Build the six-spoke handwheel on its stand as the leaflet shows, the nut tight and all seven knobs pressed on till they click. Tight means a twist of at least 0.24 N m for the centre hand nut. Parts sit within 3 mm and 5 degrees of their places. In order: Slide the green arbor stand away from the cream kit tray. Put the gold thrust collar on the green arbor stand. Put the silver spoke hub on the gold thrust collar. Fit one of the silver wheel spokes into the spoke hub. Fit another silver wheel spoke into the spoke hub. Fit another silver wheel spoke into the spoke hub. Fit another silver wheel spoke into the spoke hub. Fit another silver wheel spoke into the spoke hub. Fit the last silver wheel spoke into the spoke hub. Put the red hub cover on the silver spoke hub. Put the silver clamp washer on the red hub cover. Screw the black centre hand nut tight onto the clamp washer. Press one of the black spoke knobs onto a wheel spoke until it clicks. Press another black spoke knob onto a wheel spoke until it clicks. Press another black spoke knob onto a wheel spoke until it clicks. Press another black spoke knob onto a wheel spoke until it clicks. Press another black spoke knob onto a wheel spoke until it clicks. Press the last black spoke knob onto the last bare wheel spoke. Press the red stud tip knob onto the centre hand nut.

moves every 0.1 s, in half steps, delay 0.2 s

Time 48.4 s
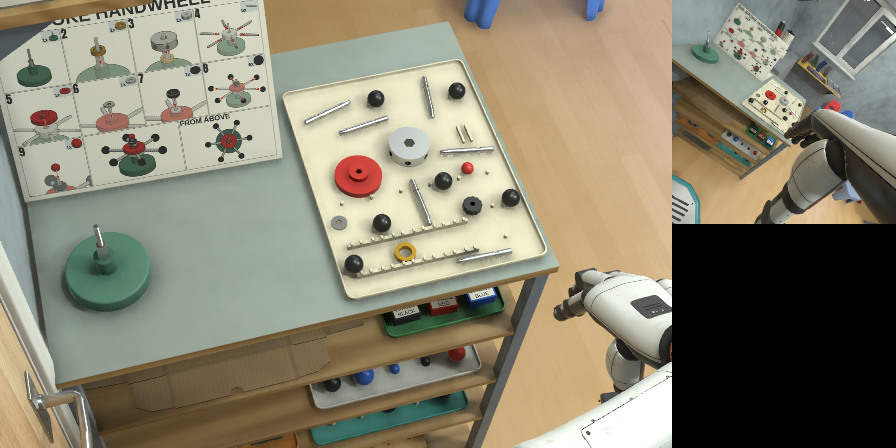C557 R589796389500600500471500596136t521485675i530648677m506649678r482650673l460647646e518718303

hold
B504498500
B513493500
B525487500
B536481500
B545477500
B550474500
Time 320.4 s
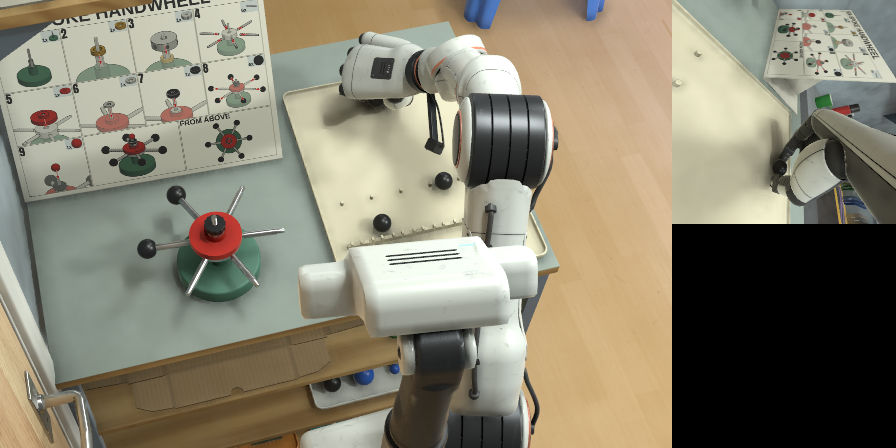C557 R530853541511587549403499523012t521543676i522589678m509562595r486557586l470557577e553731425

R499462498
R502458499
R502472499
hold
R499500498t500505499r499500499
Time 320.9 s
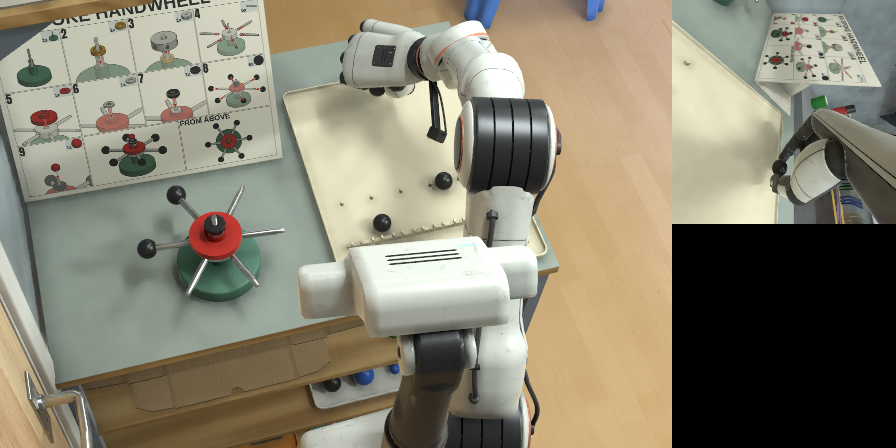C557 R530844541511586549403499523012t521543676i522589678m510562595r486559585l470558577e553729421

hold
R497494495
R477476476494500506500
R454458457486500515500
R437454440475500524500
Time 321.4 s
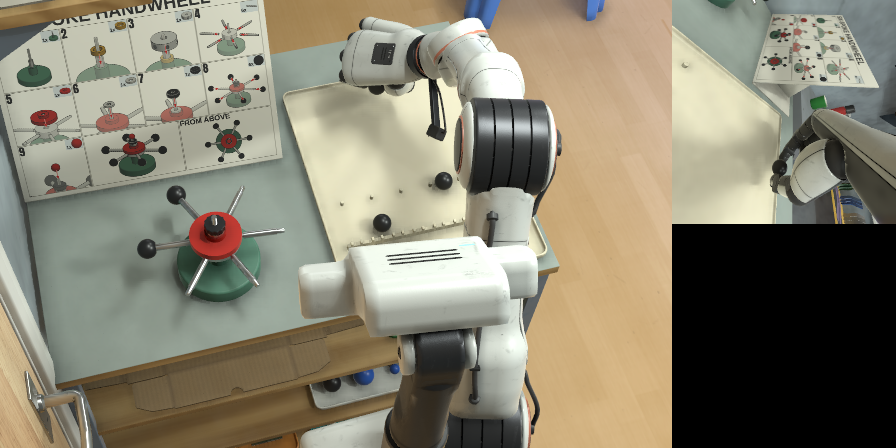C557 R529844541511587548403499523012t521543676i522589678m510562595r486559584l469558577e553728421

R426462430462500529500t500506499i501494499r500501499l500500499
R418468428451502531500t500507499i501493499m500501498r500501498l500501498
R415472430443502529500t500508498i501492498m500501497r500501497l500501497
R415476430438502525500t501509498i501491498m500501496r500501497
R420480431435500520500t501510497i501490497r500501497l501501498
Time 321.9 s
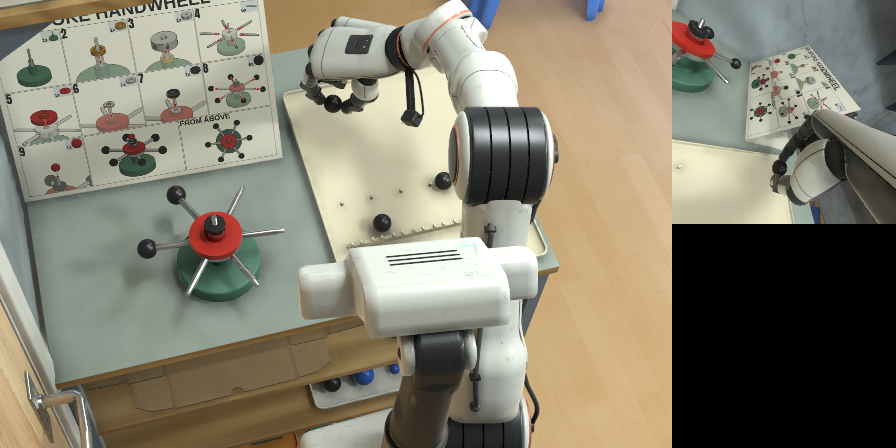C557 R508834522489598518405484528012t521543677i522589678m510563593r486560583l469558575e551725415

R419484429434498513500r500501498
R420492431436498505500m500500499
R429500438444496500500
R440508445455494499500
R458516460471496498500
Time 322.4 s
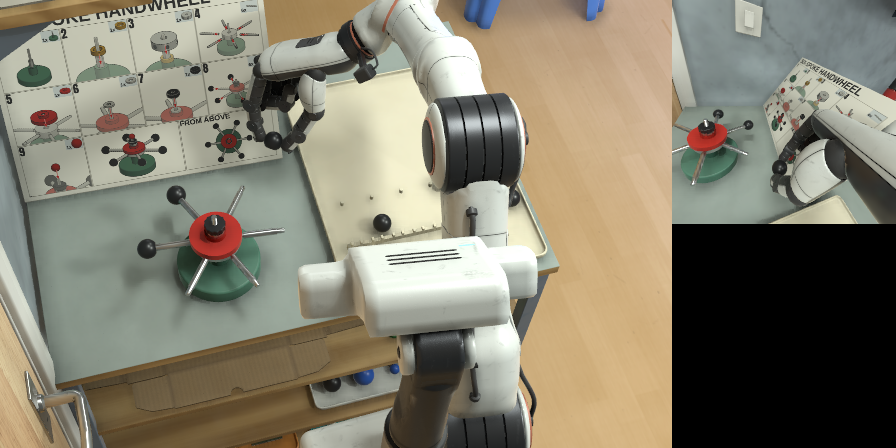C557 R486830500479590462407493535012t521543676i522589678m510564590r486561580l469559573e545731424

R478522474486498499500
R490524483
R496522489t501509498i501493498
R500512493t501505499i501496499
R502504496t500504499m499500502r500500501l500499502
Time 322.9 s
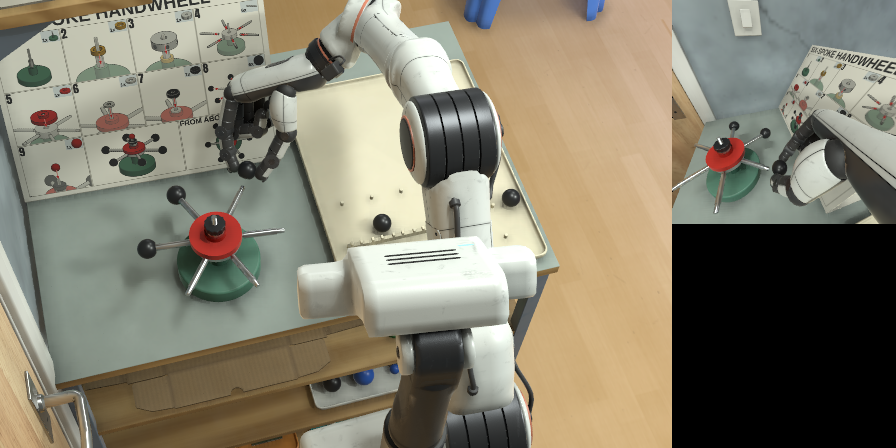C557 R478835491481582446406501533012t521543676i522589678m510564590r486561580l469559573e540736430

Rm499499503r500499503
Ri500496499m500499504l501499503
Rr500499502l501499502
R502496496500504500500
R503494494500506500500
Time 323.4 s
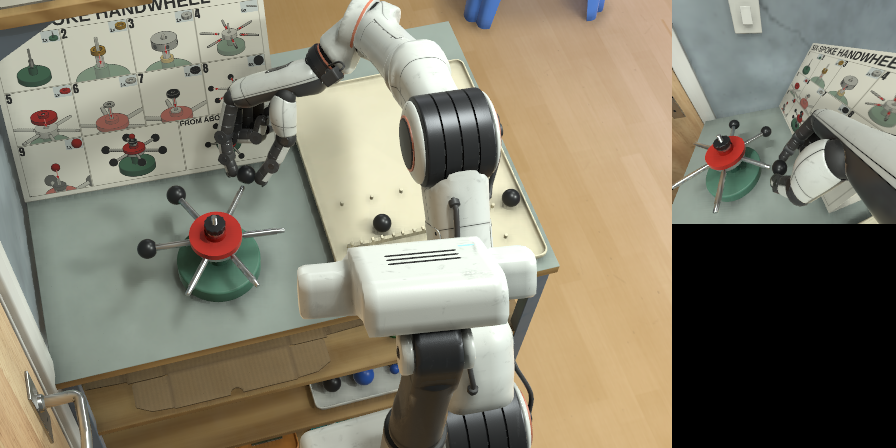C557 R478836490481582446406500533012t521543676i522590678m509562593r486560583l469558575e540736430

hold
hold
R502498499
hold
hold
hold
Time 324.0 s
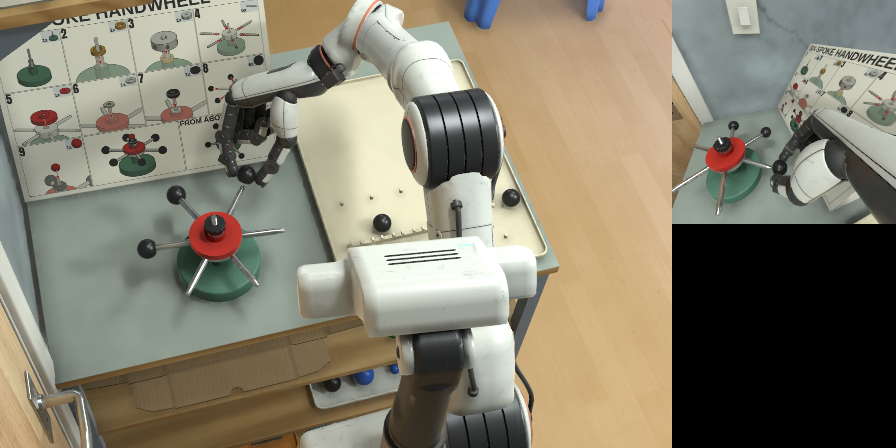C557 R478835490480582446407500536012t521543676i522590678m510562593r486559584l469558576e540735428

R500498493
R498496489500498500500
R497496490
R499498494
R499502494
R499502494
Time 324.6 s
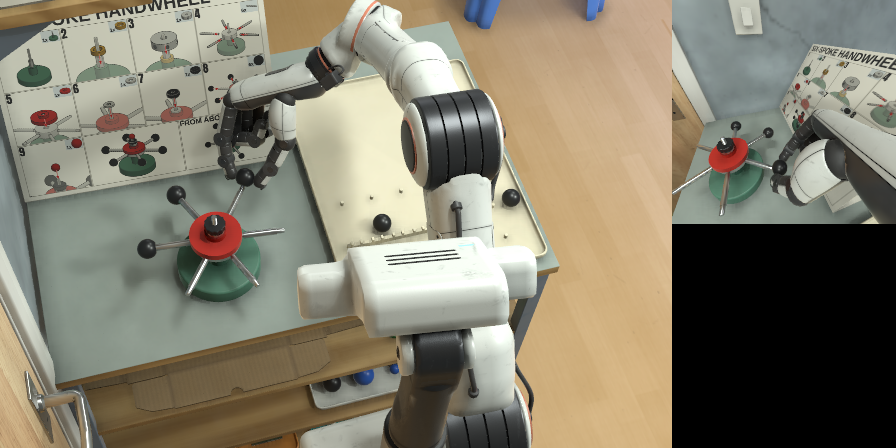C557 R477835488480582446406501535012t521543676i522590678m510562593r486559584l469558576e540734428

hold
R502500496
hold
R502498499
R502498499
